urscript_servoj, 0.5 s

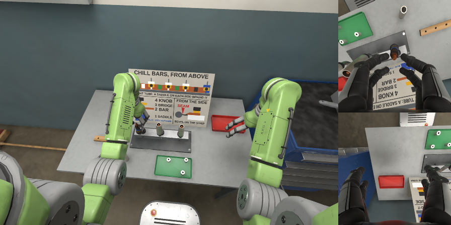R joints 15 -31 92 55 111 158 7, 439 -292 1042, 0 0 -100, 0 100 0, 126, tips 18 -74 147, 18 74 147, -18 74 147, -18 -74 147. L joints -1 -16 72 55 123 144 14, 494 193 982, 0 0 -100, 34 94 0, 24, tips 18 20 147, 18 -20 147, -18 -20 147, -18 20 146. Torso joints 798. Base. Head 5 55. Camera 105 6 1634, 57 5 -82, 9 -100 0
servoj([0.2564, -0.5332, 1.6073, 0.9566, 1.9449, 2.7527, 0.1182]) # right
rq_move(0) # right
set_thumb([0.018, -0.074, 0.147]) # right
set_index([0.018, 0.074, 0.147]) # right
set_middle([-0.018, 0.074, 0.147]) # right
set_ring([-0.018, -0.074, 0.147]) # right
servoj([-0.0108, -0.2765, 1.2579, 0.9530, 2.1492, 2.5081, 0.2420]) # left
rq_move(207) # left
set_thumb([0.018, 0.020, 0.147]) # left
set_index([0.018, -0.020, 0.147]) # left
set_middle([-0.018, -0.020, 0.147]) # left
set_ring([-0.018, 0.020, 0.146]) # left
set_torso([0.798])
set_base([0.000, 0.000, 0.0000])
set_head([0.0871, 0.9600])

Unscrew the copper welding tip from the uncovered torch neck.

servoj([-0.0222, -0.3186, 1.3232, 0.9131, 2.1889, 2.4657, -0.0851]) # left
set_middle([-0.018, -0.019, 0.147]) # left
set_ring([-0.018, 0.019, 0.146]) # left
set_base([0.000, 0.000, 0.0002])
set_head([0.0891, 0.9599])
